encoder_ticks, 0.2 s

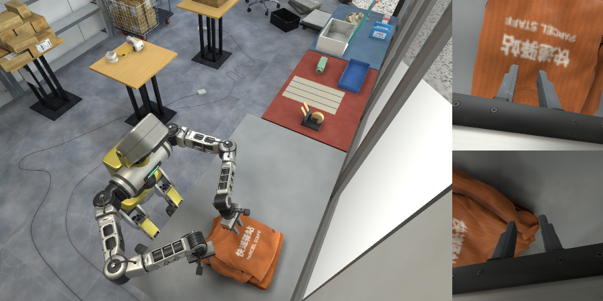R joints 96 39 -90 93 -89 91 96, 492 -174 154, 8 0 -100, -67 -74 -5, 35. L joints 91 15 -86 82 -111 88 72, 551 27 157, 39 4 -92, 9 -100 0, 30. Torso joints 344. Base. Camera 745 -428 1391, -30 52 -80, 86 51 1
3138,2496,1025,3110,1038,3081,3140,35,3085,2213,1073,2982,782,3047,2868,30,344,0,0,2048

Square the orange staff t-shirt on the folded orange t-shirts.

3142,2490,1027,3118,1033,3085,3061,35,3089,2242,1087,3023,814,3075,2874,33,344,0,0,2048
